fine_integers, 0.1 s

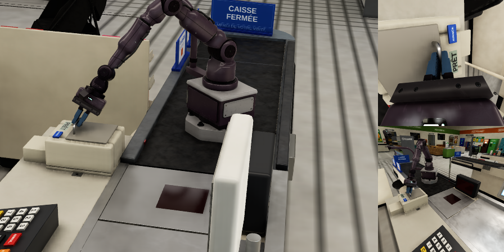R 548 -41 138, 57 -3 -82, 63 -62 46, 8. Camera 1360 1662 987, -54 -73 -42, -82 58 4
54785,-4055,13774,24850,11846,7491,786

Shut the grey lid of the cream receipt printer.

54832,-3917,13673,24877,11724,7503,711
